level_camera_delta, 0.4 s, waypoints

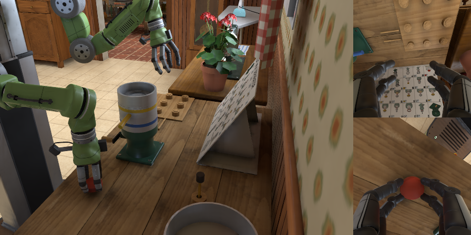R -235 554 620, 0 100 1, -23 -1 97, 33, tips 19 -24 146, 18 25 146, -18 25 146, -18 -25 146. L -27 368 1080, 30 94 -15, 43 0 90, 69, tips 19 43 146, 18 -43 146, -18 -43 146, -18 42 146. Base. Camera 574, 0 48 88, 100 -1 0

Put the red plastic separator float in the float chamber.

R509415513500500500485t500504499i500493498m500494498r500507498 L500500500t500500500i500499500m500500500r500500500 B500500500
